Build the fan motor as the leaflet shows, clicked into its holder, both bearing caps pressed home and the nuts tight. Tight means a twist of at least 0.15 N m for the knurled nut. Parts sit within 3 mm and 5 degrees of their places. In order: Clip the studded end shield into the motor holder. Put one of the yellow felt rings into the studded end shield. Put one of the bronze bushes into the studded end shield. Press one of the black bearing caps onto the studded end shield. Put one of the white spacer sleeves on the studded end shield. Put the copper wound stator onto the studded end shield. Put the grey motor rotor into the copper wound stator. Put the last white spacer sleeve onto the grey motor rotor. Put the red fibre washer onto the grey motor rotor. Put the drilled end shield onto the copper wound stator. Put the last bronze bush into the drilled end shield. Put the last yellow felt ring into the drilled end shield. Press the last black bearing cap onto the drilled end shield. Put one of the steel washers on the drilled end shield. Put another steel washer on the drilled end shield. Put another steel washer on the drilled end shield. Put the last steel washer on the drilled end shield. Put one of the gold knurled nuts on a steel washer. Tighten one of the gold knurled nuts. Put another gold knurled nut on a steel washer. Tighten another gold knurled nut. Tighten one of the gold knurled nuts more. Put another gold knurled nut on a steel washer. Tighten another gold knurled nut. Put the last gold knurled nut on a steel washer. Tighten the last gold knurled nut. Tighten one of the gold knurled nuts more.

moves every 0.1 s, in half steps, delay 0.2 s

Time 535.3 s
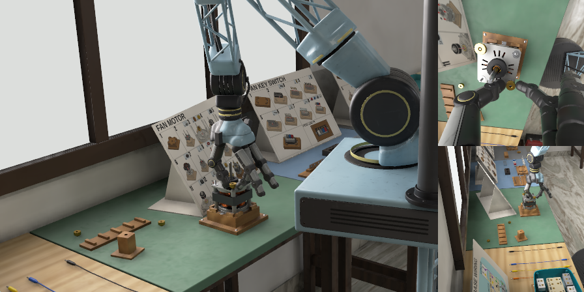C517 R502648657499600500583500444024t500475675i530611668m500522677r470611668e498487587

Ri500506495r500509493
R500500500500484500500t500499500i500505495m500501500
R500500500500448500500i500504496r500503498
R500500500500420500500i500504496
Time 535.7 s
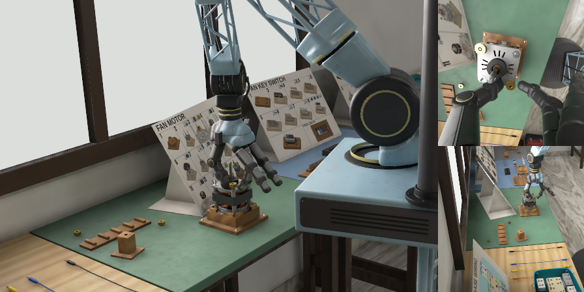C517 R502648657500600500585500447028t500473676i530620661m500524678r470624658e498487588

R501500502500410500500
R500500500500410500500
R500500500500410500500r500501499
R500500500500410500500
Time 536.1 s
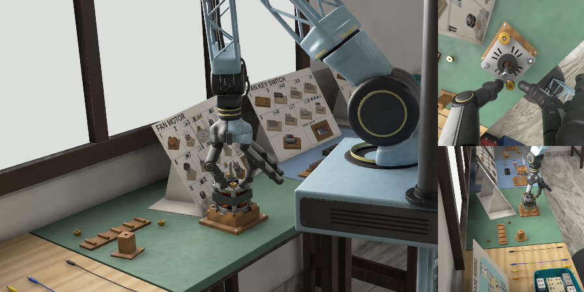C517 R502648657500600500600500508028t500473676i530624657m500525678r470624658e506482594

R499500503500410500500
R497498508501428502500r500502498
R493498514502462504500
hold
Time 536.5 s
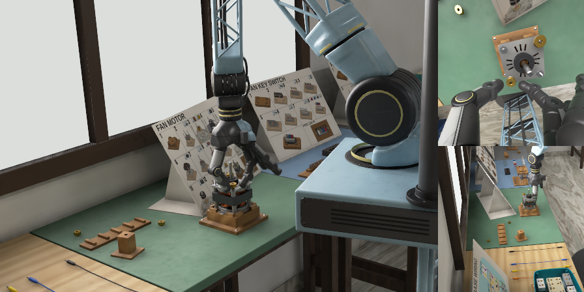C517 R503648656501600499576500565029t500473676i530624657m500526678r470623659e513479599

R499500498
hold
hold
hold
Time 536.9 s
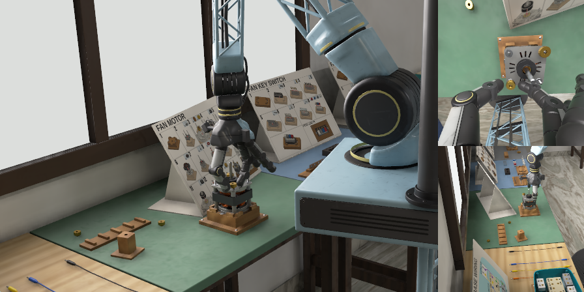C517 R502648657500600499572501569029t500473676i530624657m500525678r470623659e514479600

hold
Rt500502500m500498500r500502498
Rt500504500m500496500
Rt500504500
Rt500504500m500496500
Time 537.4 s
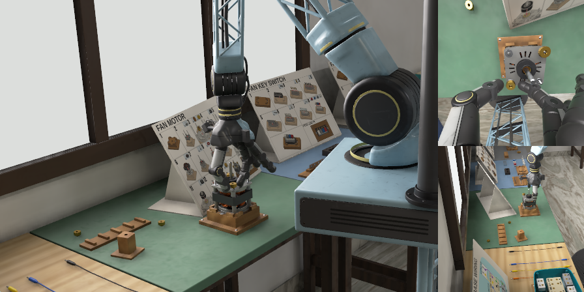C517 R502648657500600499573501569027t500474676i530624657m500524678r470622659e514479600

Rt500504500m500496500
Rt500504500m500496500
Rt500504500m500496500
Rt500504500m500496500
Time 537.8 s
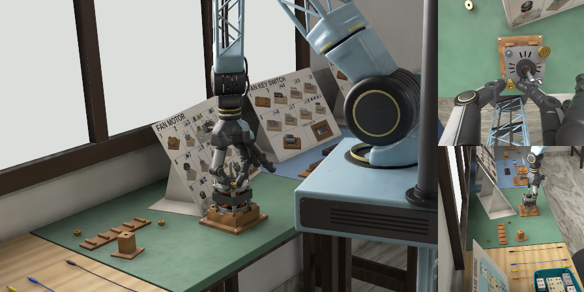C517 R502648657499600499573501569018t500478676i530624657m500519678r470622660e514479600

R500500500500514500500t500502499i500500501m500497499
R500502500500548500500t500506498i500496503m500491497r500499500
R500500500499578498500t500509497i500493506m500487495r500495504
R500500500499590498500t500509497i500492506r500493506
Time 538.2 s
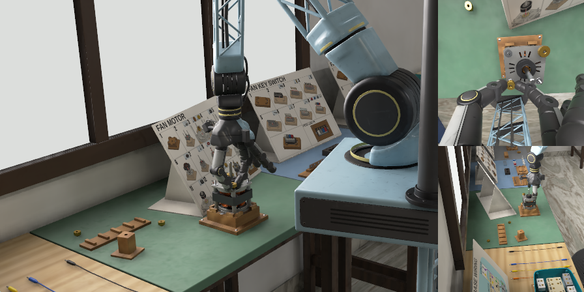C517 R502648657499600499578501562012t500481675i530625657m500516678r470622660e512480599

R500500500502590499500t500509497i500492506m500488496r500494504e455520463
R500498500502590499500i500492506r500495503
R500502500500590500500i500492505m500487495r500495503
R500502500500590500500i500492505r500492505
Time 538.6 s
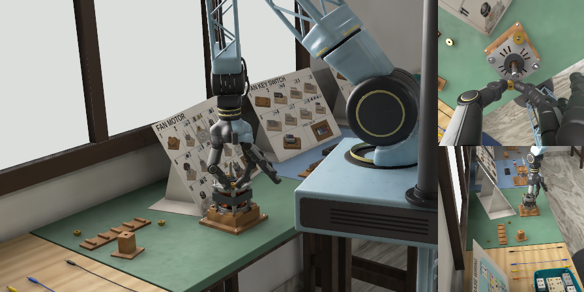C517 R502648657500600500600500500008t500482675i530615664m500514677r470612668e503484592

R502500499500574500500i500492505r500492505
R500500500500540500500i500492505r500493504
Ri500492504
Ri500491504r500497501
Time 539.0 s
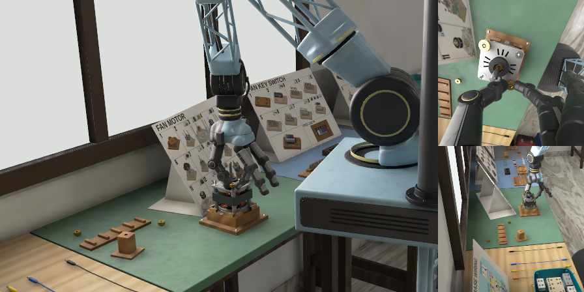C517 R502648657499600500583500445008t500483675i530605671m500514677r470603673e497487587

hold
Ri500496502r500497501
Rt500507498i500501500m500490496r500499500
Rt500502499i500503499m500496499r500501499
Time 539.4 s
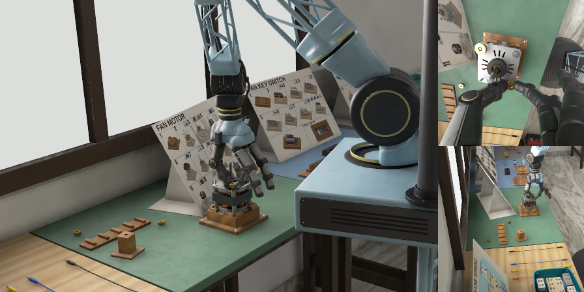C517 R502648657499600500582501443007t500483675i530596675m500514677r470599674e497487587

Rt500499500m500501500r500503499
Rr500503499
Rt500499500i500503498m500501500r500503499
Rt500499500m500501500
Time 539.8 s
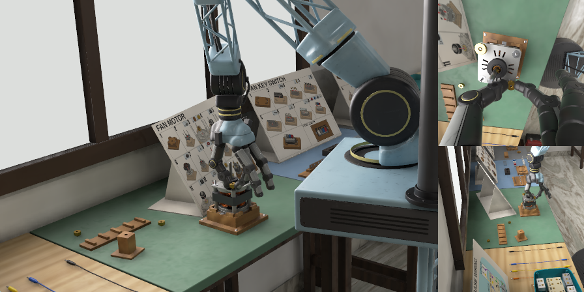C517 R502648657499600500583500444010t500482675i530598675m500516678r470600674e497487587

Rt500496500i500503498m500503500r500502499
Rt500493500i500511494m500506500r500509494
Rt500493500i500513492m500507500r500514490
Ri500514491r500515489
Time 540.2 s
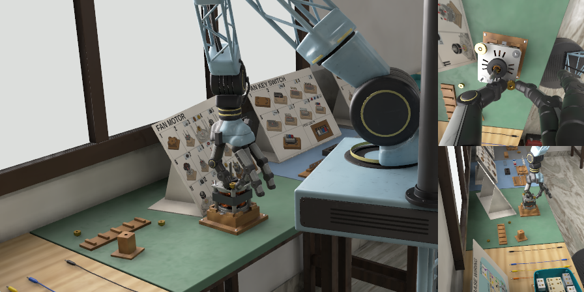C517 R502648657499600500583501444016t500479675i530601673m500518678r470603673e497487587

Ri500511492r500512491
Ri500508494r500508494
R500500500500496500500i500506495r500505496
R500500500500466500500i500505497
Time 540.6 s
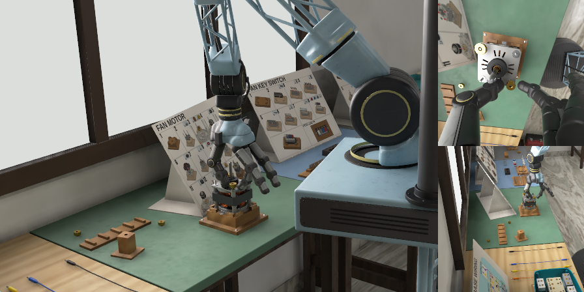C517 R502648657499600500583500444027t500474675i530617662m500524678r470620660e497487587

R500500500500432500500r500502498
R500500500500414500500i500502498
R500500500500410500500
R500500500500410500500i500502498
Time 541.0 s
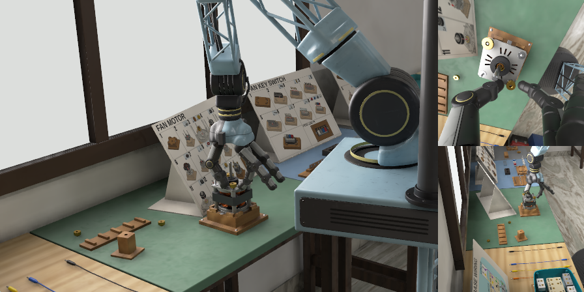C517 R502649657499600500597501474028t500474675i530624658m500525678r470624657e502484591

R500500500500410500500
R500500500500410500500
R497498503501414502500
R496498511503444501500m500499500
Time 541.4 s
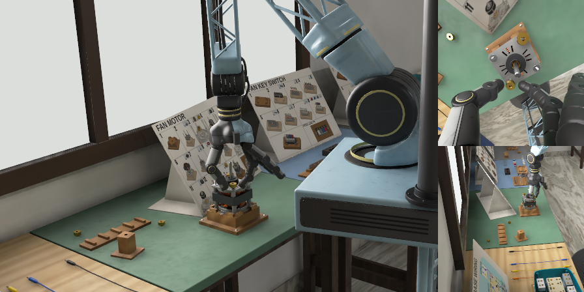C517 R502649656500600499591500541029t500474675i530622659m500526678r470624657e510481597

R490498516503478501500
hold
hold
R502500499501500502500
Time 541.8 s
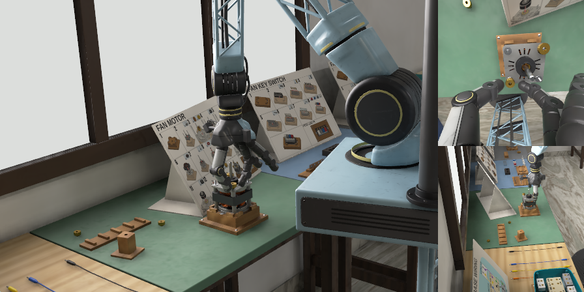C517 R502649657501600499573500569028t500474675i530623659m500525678r470624657e512480599

hold
R500500500t500502500i500502498m500497500
Rt500504500m500496500
Rm500496500
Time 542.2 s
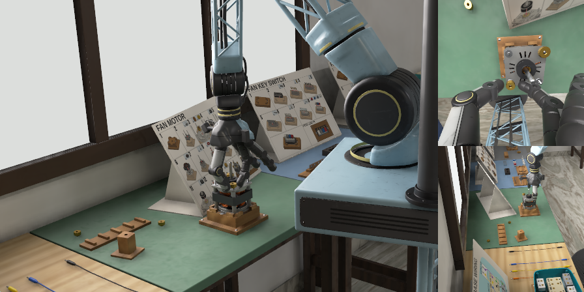C517 R502649657500600500572500569028t500474675i530623659m500525678r470624657e513480600

Rt500504500m500496500
Rt500504500m500496500
Rm500496500
Rt500504500m500496500
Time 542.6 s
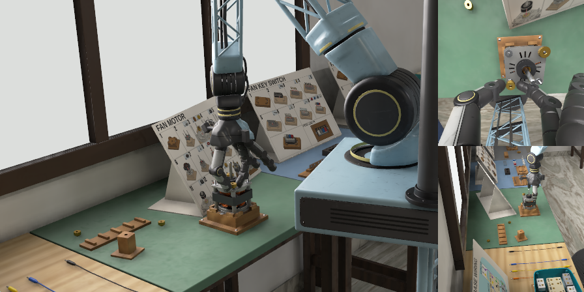C517 R502648657500600500573500569018t500478675i530622659m500520678r470624657e513480600

Rt500504500m500496500
R500500500500516500500m500495500
R500500500500552500500t500501500m500498499
R500500500500580500500t500504498i500501499m500492497r500497503
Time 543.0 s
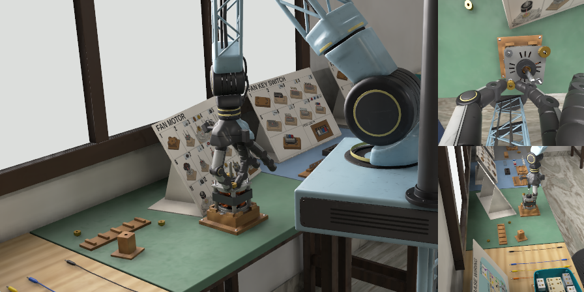C517 R502648657500600500573500568013t500481676i530622659m500517678r470624657e512480599

R500502500500590500500t500509497i500496503m500487495r500494505
R500502500500590500500t500510497i500493506m500486495r500493506
R500500500500590500500t500509497i500492506r500492506
R500502500500590500500i500494504r500492506
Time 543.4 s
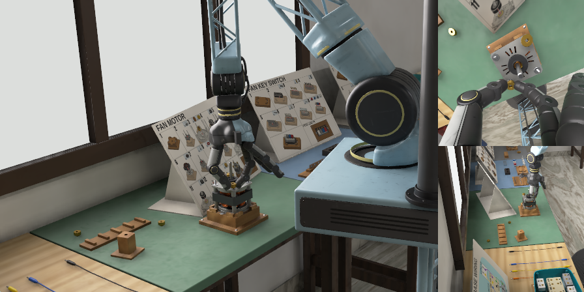C517 R502649657500600499599500516009t500482675i530617663m500514677r470621660e506483594

R500500500500590500500t500509497m500486495r500492506
R500500500502572499500i500494504r500492505
R500500500502536499500i500493504r500492505
Rm500486494r500492505
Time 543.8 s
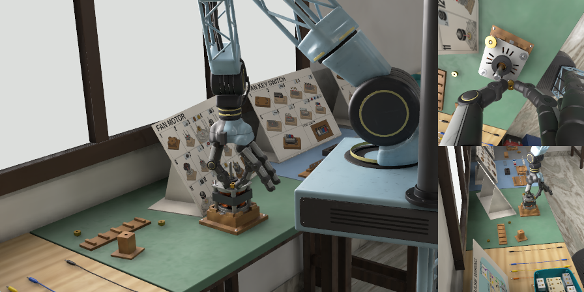C517 R502648657499600500587501451007t500483675i530610669m500514678r470611667e498487587

R501500502i500496502r500492505
Ri500496502r500491504
Rt500505498i500498501m500492497r500498501
Rt500501500i500501499m500499500r500505497
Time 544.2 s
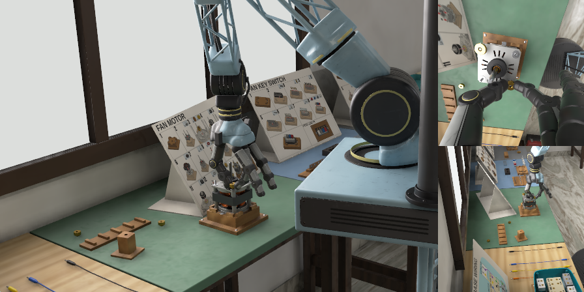C517 R502648657500600500582501443007t500483675i530603673m500514678r470601673e498487587

Rt500499500m500501500
Rt500499500i500502499
Rt500498500i500503499m500501500r500503498
Rr500502499
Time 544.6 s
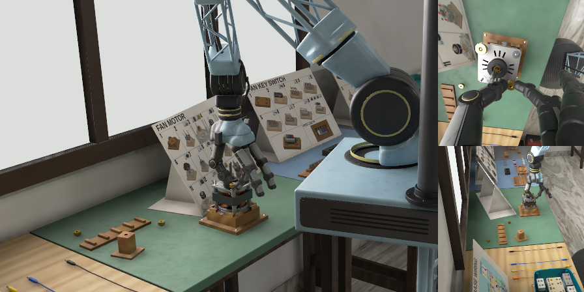C517 R502648657500600500583501444011t500482676i530602673m500516678r470603672e498487587

Rt500495500i500503498m500504500r500504498
Rt500492500i500510493m500507500r500511493
Ri500513491m500507500r500513491
Ri500514490r500513491
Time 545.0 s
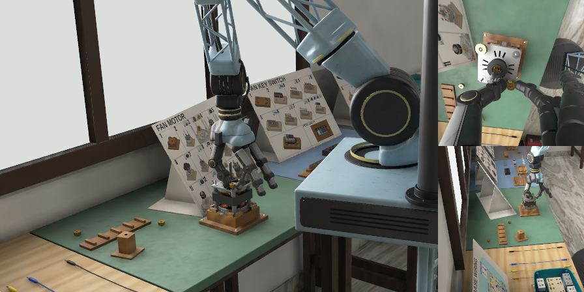C517 R502648657499600500583501444017t500479676i530606671m500519678r470608670e498487587

Ri500510492r500509493
Ri500506495
R500500500500484500500i500503497r500503497
R500500500500448500500i500503497
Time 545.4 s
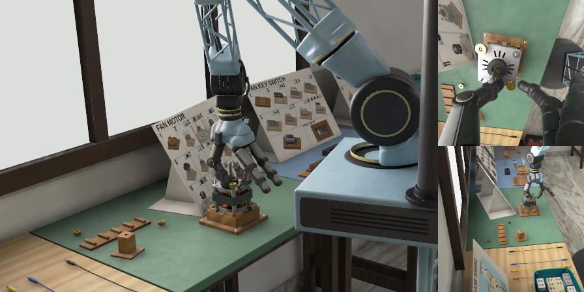C517 R502648657500600500583501444028t500473676i530622660m500525678r470622659e498487587

R502500499499420498500
R502500499499410498500i500504496
R500500500500410500500e533484529
R500500500498410501500
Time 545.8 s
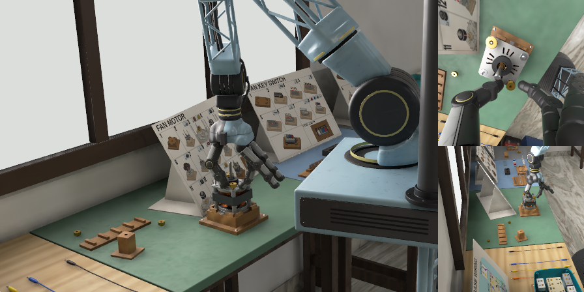C517 R502648657500600500599500483028t500473676i530622660m500525678r470624657e503484592

R500500500498410501500
R498500501500410500500
R496498506501428502500
R492498512503462501500
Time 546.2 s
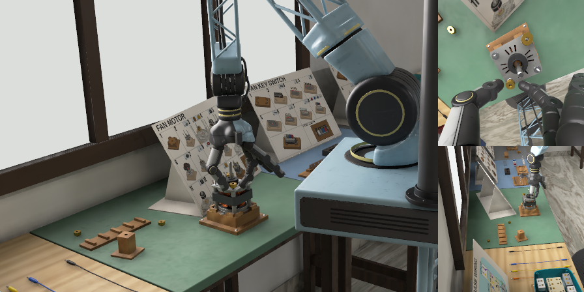C517 R503649656500600499587500549030t500473676i530622660m500526679r470624657e511480598

R490500516503488503500
hold
hold
R485498516
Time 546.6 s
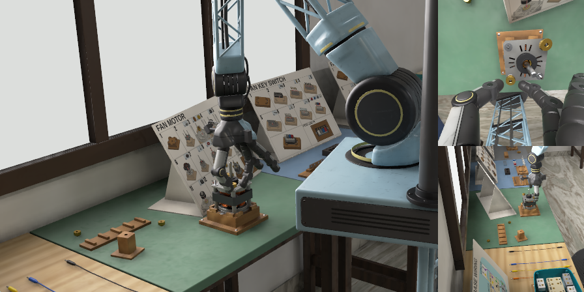C517 R504649655501600498573500568029t500473676i530622660m500525678r470624657e512480599

Rt500501500i500503497m500498500
Rt500505500m500494500
hold
R485500516t500505500m500498499
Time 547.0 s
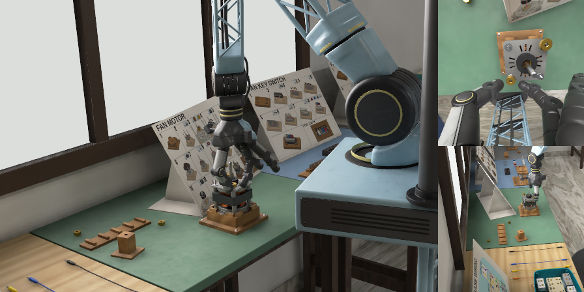C517 R504649655502600498573500568028t500473676i530622660m500525678r470624657e512480599

Rt500505500m500499499
Rt500505500
Rt500505500
Rt500505500m500499500
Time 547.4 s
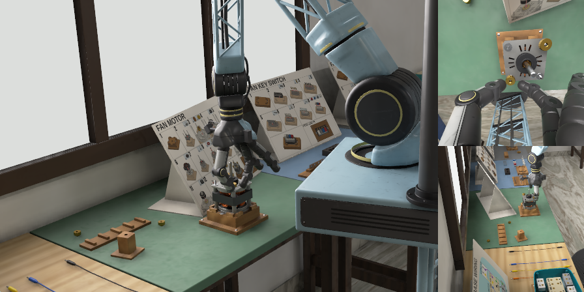C517 R504649655502600498573500568022t500480676i530621660m500525678r470624657e512480599

Rt500505500
Rt500505500
Rt500506500
Rt500506499
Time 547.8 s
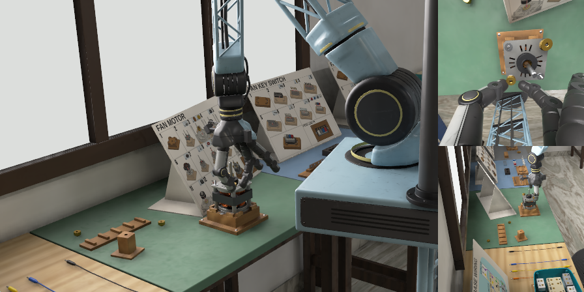C517 R504648655502600498573500568019t500483676i530621660m500526679r470624657e512480599

Rt500507499
Rt500505498i500503497m500496499r500500501
Rt500508496i500501499m500491497r500495504
Rt500512495i500497503m500486495r500493506
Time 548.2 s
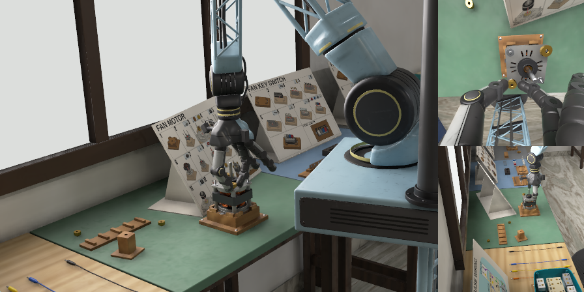C517 R501648657500600499572500569016t500484677i530621660m500524678r470625657e513479599

Ri500494505m500487496r500490508
Rt500512495i500493506r500494505
R503500503500506500500i500493505m500489496r500496503
R503500503500536500500i500494504r500498501
